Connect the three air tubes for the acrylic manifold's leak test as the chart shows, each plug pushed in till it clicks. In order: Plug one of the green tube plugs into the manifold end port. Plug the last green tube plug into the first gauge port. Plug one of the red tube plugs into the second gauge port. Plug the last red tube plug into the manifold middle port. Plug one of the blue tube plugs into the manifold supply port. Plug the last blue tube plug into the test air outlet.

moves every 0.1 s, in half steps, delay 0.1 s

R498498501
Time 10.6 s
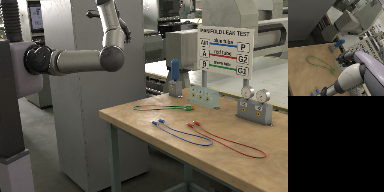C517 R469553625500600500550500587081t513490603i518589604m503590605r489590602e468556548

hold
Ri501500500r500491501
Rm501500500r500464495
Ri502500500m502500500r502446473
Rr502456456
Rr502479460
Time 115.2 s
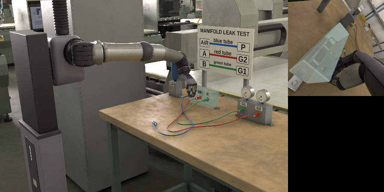C517 R555632683495600505549507413006t510527604i522546606m505546606r492536547e495568648

R501494508
R496496501
R492496496
R490496495
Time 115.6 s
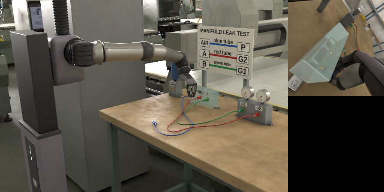C517 R554632683495600505549507413006t510527604i522546606m505546606r492536547e496567646

R490496495
R490496497t505533484i493482492m498483490
hold
hold
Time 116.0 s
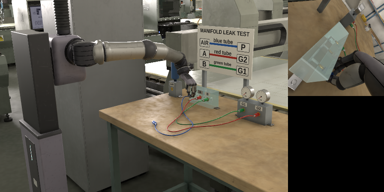C517 R554632683496600506550507414006t512527604i523546606m506545606r492536547e498565643

hold
Rt504530487i495483493m498485492
Rt502515494i498496497m499497496r500499503
Rt501498499i501508499m500510499r500500506
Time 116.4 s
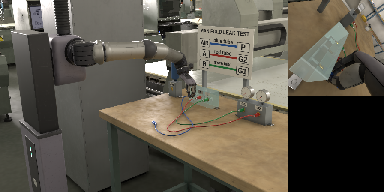C517 R554632683496600506550507414007t512527604i518547606m506545606r492536547e498564643

Rt500491500i502513499m500512500r500498508
Rt499489500i501512499m500515500
Rm500509500
Rt500496500i500503500m500504500
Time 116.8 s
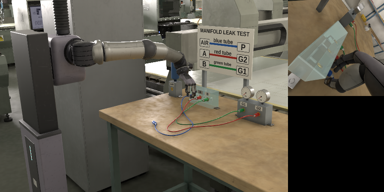C517 R553632682496600506550507414028t512519604i520559605m506559605r492534555e498564642

Rt500500501
R495486498
R489464493t500501500
R477448482
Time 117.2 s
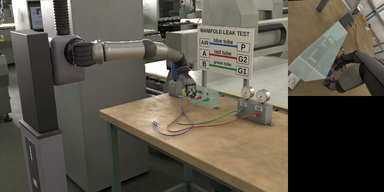C517 R553631682496600506550507414031t512518605i520561605m506561605r492534555e498564642

R456444471
R434448455
R417454444
R415462442
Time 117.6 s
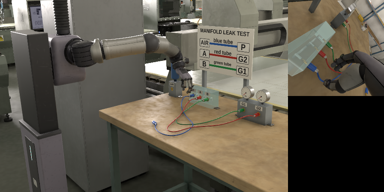C517 R546623677496600506550507414031t512518604i520561605m506561605r492534555e501556633

R424470450
R443480464
R468488479
hold
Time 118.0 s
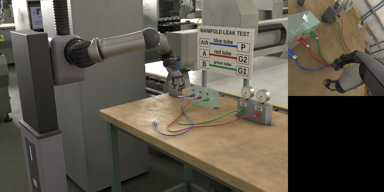C517 R535618669496600506550507414031t512518604i520561605m506561605r492534555e502550619

hold
hold
B500501500
B499510501
B497524502
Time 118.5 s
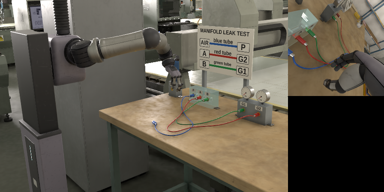C517 R534618668496600506550507414031t512518604i520561605m506561605r492534555e502549618

B495538502
B494544503
B495540503
B497527502
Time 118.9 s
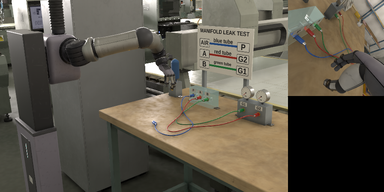C517 R524618679496600506551507414031t512518604i520561605m506561605r492534555e493549628

hold
hold
hold
hold
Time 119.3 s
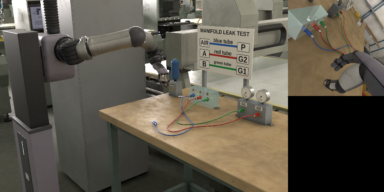C517 R519618685496600506551507414031t512518604i520561605m506561605r492534555e488549634

hold
hold
hold
hold
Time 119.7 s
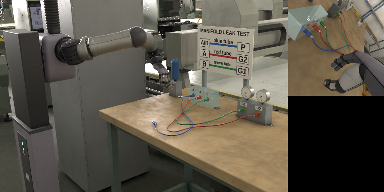C517 R519618685496600506551507414031t512518604i520561605m506561605r492534555e488549633

R501488478499486498500
R503476454499468498500
R509466421499448498500
R511460395499432498500
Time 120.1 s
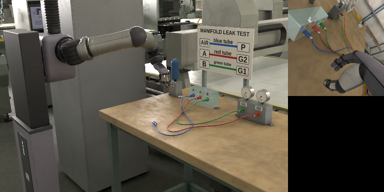C517 R520617682496600505556507418031t512518604i520561605m506561605r492534555e488548629

R507464379499422496500
R498470372498418494500
R488484365498418494500
R477498360499418496500
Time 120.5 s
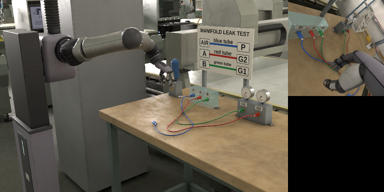C517 R522611663496600503585505448031t512518604i520561605m506561605r492534555e482548602

R465516355499420496500
R455532355499424496500e312668366
R451544356498430494500
R451552356498434494500
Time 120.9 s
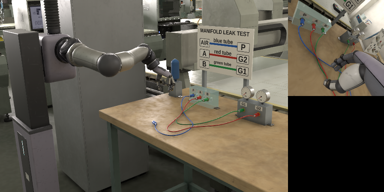C517 R517612639497600502600503492031t512518604i520561605m506561605r492534555e459571573

R453554362498438494500
R455556376499444496500e347516474
R465558415499460496500e403480482
R477556457499476498500e452462485
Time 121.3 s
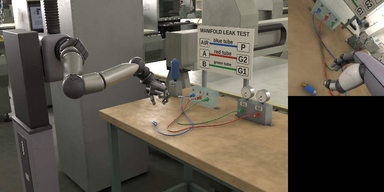C517 R510621616499600501596500528031t512518604i520561605m506561605r492534555e427585565

R488542489
R496524499498496501500
R499508503
hold
